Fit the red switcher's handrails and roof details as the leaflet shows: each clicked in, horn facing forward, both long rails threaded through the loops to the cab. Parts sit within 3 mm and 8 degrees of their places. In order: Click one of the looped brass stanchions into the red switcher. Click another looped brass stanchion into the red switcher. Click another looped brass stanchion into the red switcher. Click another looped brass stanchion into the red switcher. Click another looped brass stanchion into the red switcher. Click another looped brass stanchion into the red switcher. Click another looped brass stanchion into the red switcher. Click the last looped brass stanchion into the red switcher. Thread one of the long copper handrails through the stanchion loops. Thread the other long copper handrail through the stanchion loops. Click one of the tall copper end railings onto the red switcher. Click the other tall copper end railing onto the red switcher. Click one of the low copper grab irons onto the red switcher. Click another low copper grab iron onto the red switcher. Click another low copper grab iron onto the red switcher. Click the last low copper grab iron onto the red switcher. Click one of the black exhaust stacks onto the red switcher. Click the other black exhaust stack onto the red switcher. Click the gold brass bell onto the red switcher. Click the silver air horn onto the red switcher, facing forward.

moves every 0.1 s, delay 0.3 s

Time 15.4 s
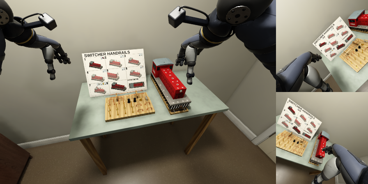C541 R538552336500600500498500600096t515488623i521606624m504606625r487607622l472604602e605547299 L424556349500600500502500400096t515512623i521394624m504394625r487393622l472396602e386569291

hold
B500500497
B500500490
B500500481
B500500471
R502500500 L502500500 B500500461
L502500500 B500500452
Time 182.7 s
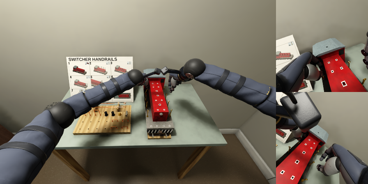C541 R544601373495600505498495600004t515532625i516560625m506543574r490540566l479539559e610563295 L513610389538591514509512401000t515459625i516445626m506457568r490459561l479460555e431580310

L493500500493501493500
L495501500494501494500
L496501500496501494500
L497501500497500496500
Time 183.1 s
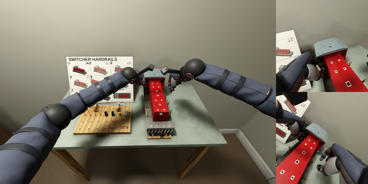C541 R544601373495600505498495600004t515532625i516560625m506543574r490540566l479539559e610563295 L511610389547588506508503400000t515459625i517445626m506457568r490459561l479460555e428581309

L498501500
L500501499
hold
hold
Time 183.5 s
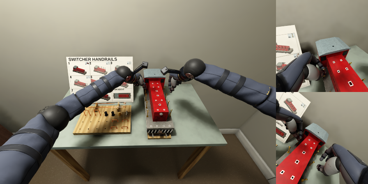C541 R544601373495600505498495600004t515532625i516560625m506543574r490540566l479539559e610563295 L509611389553585501508496400000t515459624i517446626m506457568r490459561l479460555e427582309

L500500500
hold
hold
L500501500
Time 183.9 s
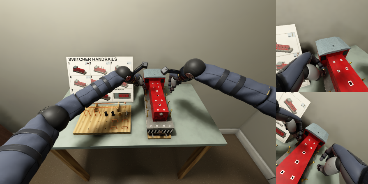C541 R544601373495600505498495600004t515532625i516560625m506543574r490540566l479539559e610563295 L509611389553585501508496400000t515459624i517446626m506457568r490459561l479460555e427582309

L500502501
L499503501
L500503500
L500504500
R500500500 L500504500
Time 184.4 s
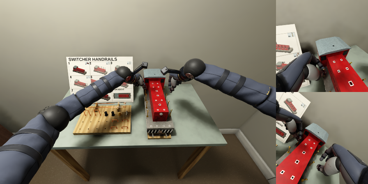C541 R544601373495600505498495600004t515532625i516560625m506543574r490540566l479539559e610563295 L509611389553585501508496400000t515459625i517446626m506457568r490459561l479460555e427582309

hold
Lt501495498
L500501500t501494498r500499499
L500499500m500499499l500500499
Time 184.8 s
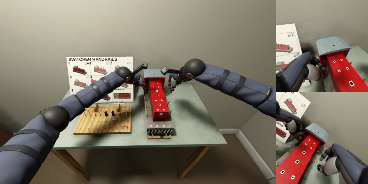C541 R544601373495600505498495600004t515532625i516560625m506543574r490540566l479539559e610563295 L509612389553585501508497400000t516459625i517446626m506457568r490459561l479460555e427582309

L500498500i500505498
L500496500r499500499
Lt500496499i500503499
Li500502499
Lt501495498m500501501r500500501l500500501
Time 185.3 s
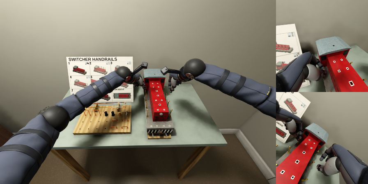C541 R544601373495600505498495600004t515532625i516560625m506543574r490540566l479539559e610563295 L509611389553585501508496400000t516459624i516447625m506456567r490458560l478460554e427582309

L500498500
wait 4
L500499500t501498500i500501500
L500500500t500499500i500501500
Lt500501500i500499500
L499500499t500502500i499497500
L497499499t500504500i499495500
L494497499t500506500i499495500m500500502r500500501l500500501
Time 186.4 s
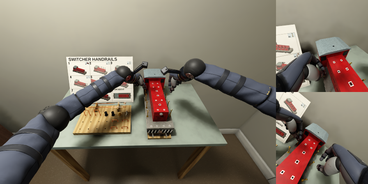C541 R544601373495600505498495600004t515532625i516560625m506543574r490540566l479539559e610563295 L509611389553585501508496400000t515460625i516446625m506457568r490459560l478460555e427582309

L491495498r500500502l500500502
L488493497i500497500m500500502
L486494496501501502500t501501500m500500502r500500502l500500502e486494499
L486495494501501505500m500500502r500500502
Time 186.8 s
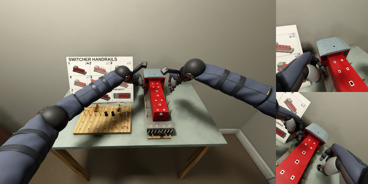C541 R544601373495600505498495600004t515532625i516560625m506543574r490540566l479539559e610563295 L508610389553585501508496400001t514465625i516442625m506456569r490459561l478460555e425582308

L482495492501501507500m500500502r500500502l501500502
L479495489501501509500m500500502r500500502
L476499486501502511500m500500502
L474504483500502513500r500501501l500501501
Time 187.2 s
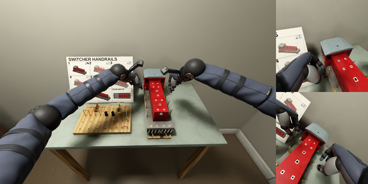C541 R544601373495600505498495600004t515532625i516560625m506543574r490540566l479539559e610563295 L502607387549587502507498400003t515466625i516440625m506456572r490459564l478460558e419579307

L474509482499501514500
L475512481499501515500r500501501
L476513481499502515500
L477513482499502514500
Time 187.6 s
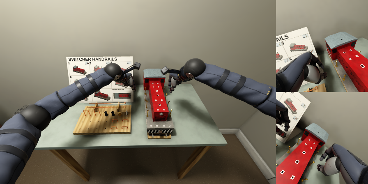C541 R544601373495600505498495600004t515532625i516560625m506543574r490540566l479539559e610563295 L490608380534594502505500400003t515467625i516440625m506456574r490459565l479461559e411577305

L478512484499501513500e488495496
L481511485499501511500e489495496
L484508488499501509500
L488506491500501507500
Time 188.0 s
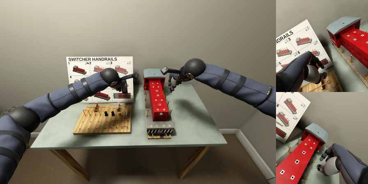C541 R544601373495600505498495600004t515532625i516560625m506543574r490540566l479539559e610563295 L479614372513599501503500400003t515467625i516440625m506456574r490460566l478461560e405576303

L494503495500500504500
hold
hold
hold
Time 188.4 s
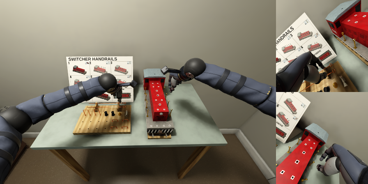C541 R544600373495600505498495600004t515532625i516560625m506543574r490540566l479539559e610563295 L472617368500600500502500400003t515467625i516440625m506456574r490460566l478461560e402575302

L500500500t500505501i499493502m500500504
Lt499519503i499478503m499496522
Lt499534501i502467501m498474543
Lt500538497i506467497m498452544
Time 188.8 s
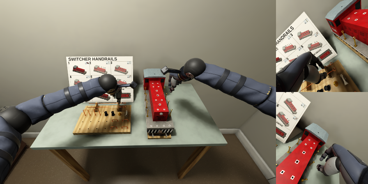C541 R544600373495600505498495600004t515532625i516560625m506543574r490540566l479539559e610563295 L472617368500600500502500400005t515467625i516438626m506457575r490460566l478461560e403575302

Lt501527496i506476496m501443526
Li506488497m502465506
Lm502482500
Li502499500
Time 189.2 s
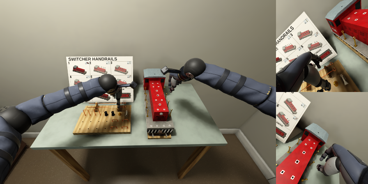C541 R544600373495600505498495600004t515532625i516560625m506543574r490540566l479539559e610563295 L472617368500600500502500400087t515507624i520399625m504411626r490460566l478461560e403575302

Lt500497501i501507501m500506500
L500503500t500488501i500516501m500511499
L500507501t500485501m500511500
L501511502t500488500i500511500m500512500
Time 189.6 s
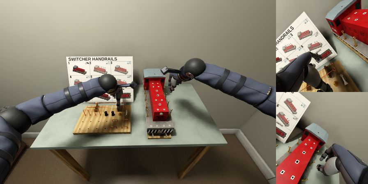C541 R544600373495600505498495600004t515532625i516560625m506543574r490540566l479539559e610563295 L472617368500600500502500400095t515510624i524400625m506399625r490460566l478461560e403575302

L501513502t500490499i500512500m500512500
L500515502t500487500i500512500m500512500
L500516502t500487500i500512500m500512500
L501516502t500488500i500512500m500512500
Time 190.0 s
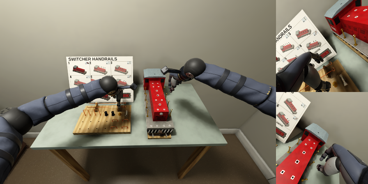C541 R544600373495600505498495600004t515532625i516560625m506543574r490540566l479539559e610563295 L472621368500600500502500400066t515495624i524415625m506413625r490460566l478461560e403577301

L501515502t500490500i500512500m500512500
L501512501t500491500i500512500m500512500
L500508501t500491500i500505500m500511500
L500505501t500491500i500504500m500505500
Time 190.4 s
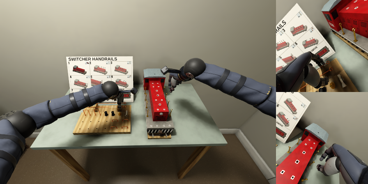C541 R544600373495600505498495600004t515532625i516560625m506543574r490540566l479539559e610563295 L473628369500600500502500400035t515480624i524431625m506428625r490460566l478461560e404580301

L500502500t500496500i500502500m500503500
Lt500496500
Lt500497499i500503499m500503499r500500499
Lt500498500i500501500m500501500r501500500
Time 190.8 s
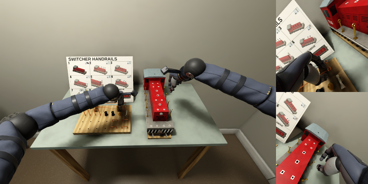C541 R544600373495600505498495600004t515532625i516560625m506543574r490540566l479539559e610563295 L473631370500600500502500400017t515470624i524438626m506437625r490460566l478461560e405582301

Lr501500500
Li500499500r500500501
L499501500r499500500
L498503500
L499505499
L500505499
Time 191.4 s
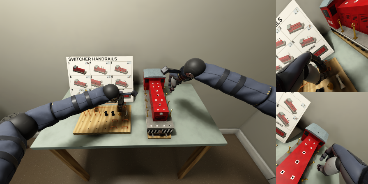C541 R544600373495600505498495600004t515532625i516560625m506543574r490540566l479539559e610563295 L473631370500600500502500400013t515468624i524439625m506439625r490460566l478461560e405582301

L500505499
L499504500
hold
hold
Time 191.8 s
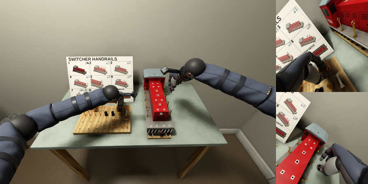C541 R544600373495600505498495600004t515532625i516560625m506543574r490540566l479539559e610563295 L473632369500600500502500400013t515468624i524439625m506439625r490460566l478461560e404583300

Lt500496500i500503500m500504500
R499500500 Lt500495500i500504500
Lt500495500i500504500m500505500
Lt500495500i500504500m500505500
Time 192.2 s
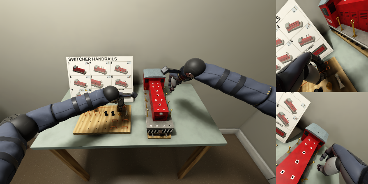C541 R544600373495600505498495600004t515532625i516560625m506543574r490540566l479539559e610563295 L473633370500600500502500400013t515467624i524439625m506440625r490460566l478461560e404583300

Lt500495500i500504500m500505500
Lt500495500i500505500m500504500
Lt499500500i500505500m500503500
Lt500494498i499501499m500502499r500500499
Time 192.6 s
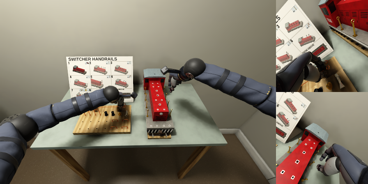C541 R543600373495600505498495600004t515532625i516560625m506543574r490540566l479539559e610563295 L473633369500600500502500400001t515462625i524444625m506446625r490460566l478461560e404583300

Lr500500497l501499498
Lt500492498i500501499m499503498
Li500501500r500500497l501500497
Li500502500l500500498
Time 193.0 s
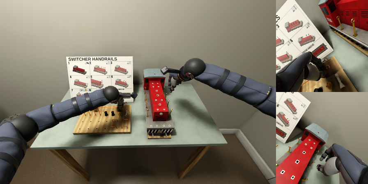C541 R543600373495600505498495600004t515532625i516560625m506543574r490540566l479539559e610563295 L472633369500600500502500400000t515460625i523448625m507448625r490460565l479461559e404583300

Lt501493498m500504499r500499498l500500498
R500500500 Lr500499498l500499498
Lr500499498
Lr500499498l500499498
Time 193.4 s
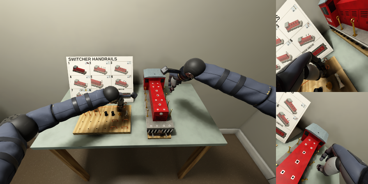C541 R543600373495600505498495600004t515532625i516560625m506543574r490540566l479539559e610563295 L473633369500600500502500400000t515459625i524448625m506448625r490460562l479460556e404583300

hold
hold
hold
hold
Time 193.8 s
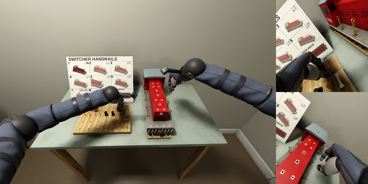C541 R543600373495600505498495600004t515532625i516560625m506543574r490540566l479539559e610563295 L472633369500600500502500400000t515459625i524448625m507449626r490459559l478459554e404583300

hold
hold
hold
hold
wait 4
